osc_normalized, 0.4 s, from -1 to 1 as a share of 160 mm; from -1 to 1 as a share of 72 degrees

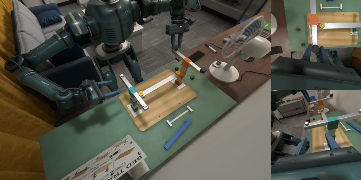R 410 -213 212, 1 93 -37, 100 -1 0, 62. L 392 207 251, 32 -9 -94, -28 -96 0, 27. Base. Camera 763 -288 697, -48 27 -83, 55 84 -4

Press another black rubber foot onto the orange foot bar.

[0.000, 0.000, 0.000, 0.000, 0.000, 0.000, -0.13, -0.003, -0.005, -0.030, 0.000, 0.000, 0.000, 1.00, 0.000, 0.000, 0.000]
